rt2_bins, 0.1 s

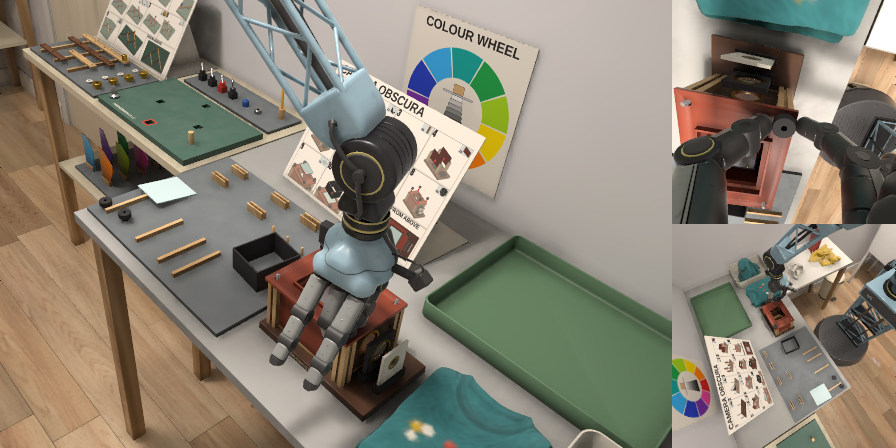R 556 -378 140, 0 0 -100, -99 -12 0, 24, tips 0 -25 176, 30 125 157, 0 23 178, -30 121 161. Camera 55 -749 768, 62 52 -59, 69 -72 10

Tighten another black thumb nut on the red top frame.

0 128 128 128 128 128 128 230 128 128 128 128 128 128 128 128 128 128 128 128
